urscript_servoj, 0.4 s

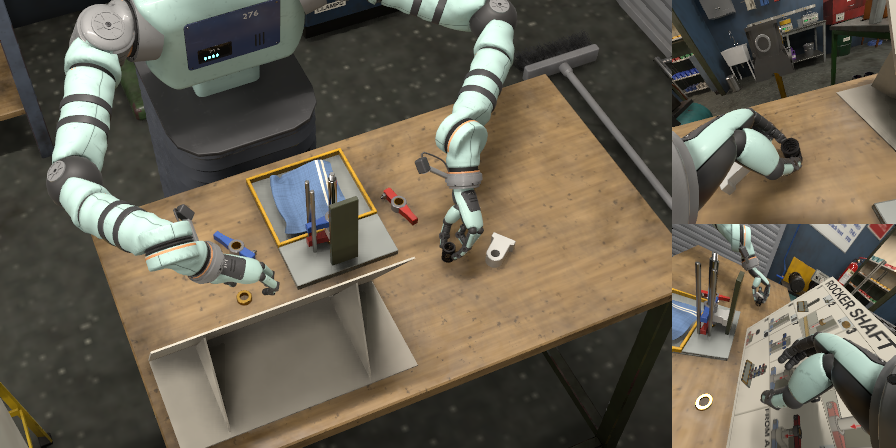R joints 77 45 -34 64 128 -103 7, 605 -160 165, -22 13 -97, 50 86 0, 43, tips 13 11 105, 18 67 105, 3 67 105. L joints 60 67 -55 101 66 -53 96, 604 216 47, 13 -48 -87, -97 -25 0, 10, tips 13 -24 104, 13 -54 105, 6 -38 53. Torso joints 221. Base. Camera 1533 -394 1549, -56 24 -79, 40 92 -1
servoj([1.3387, 0.7791, -0.5948, 1.1148, 2.2382, -1.7969, 0.1297]) # right
rq_move(120) # right
set_thumb([0.013, 0.011, 0.105]) # right
set_index([0.018, 0.067, 0.105]) # right
set_middle([0.003, 0.067, 0.105]) # right
servoj([1.0432, 1.1615, -0.9669, 1.7573, 1.1536, -0.9235, 1.6758]) # left
rq_move(225) # left
set_thumb([0.013, -0.024, 0.104]) # left
set_index([0.013, -0.054, 0.105]) # left
set_middle([0.006, -0.038, 0.053]) # left
set_torso([0.221])
set_base([0.000, 0.000, 0.0000])

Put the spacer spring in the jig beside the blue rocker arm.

servoj([1.3158, 0.7902, -0.5932, 1.1644, 2.2576, -1.8128, 0.1150]) # right
set_middle([0.003, 0.066, 0.105]) # right
servoj([1.0622, 1.1743, -0.9596, 1.8000, 1.1704, -0.9690, 1.7156]) # left
rq_move(255) # left
set_thumb([0.014, -0.034, 0.102]) # left
set_index([0.015, -0.044, 0.102]) # left
set_base([0.000, 0.000, 0.0003])
